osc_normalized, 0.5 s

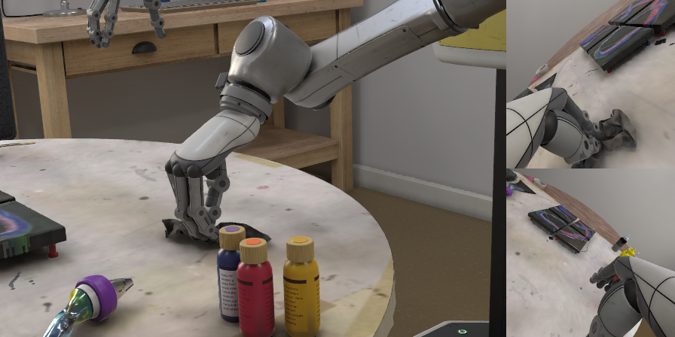R 548 -439 213, 0 0 -100, 100 0 0, 104, tips 9 -10 133, 25 112 135, 7 113 135, -11 113 131. L 744 33 21, 0 0 -100, -100 -4 0, 0, tips 17 -43 134, 26 -56 136, 5 -53 136, -11 -52 131. Camera 1280 832 357, -59 -76 -26, -78 62 -5

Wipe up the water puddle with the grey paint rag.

[0.000, 0.000, 0.000, 0.000, 0.000, 0.000, -1.00, 0.000, 0.000, 0.000, 0.000, 0.000, 0.000, 0.000, 0.000, 0.000, 0.000, 0.000, 0.000, 0.000, 0.000, 0.000, 0.000, 0.000, 0.000, 1.00, 0.000, 0.000, 0.000, 0.000, 0.000, 0.000, 0.000, 0.000, 0.000, 0.000, 0.000, 0.000]
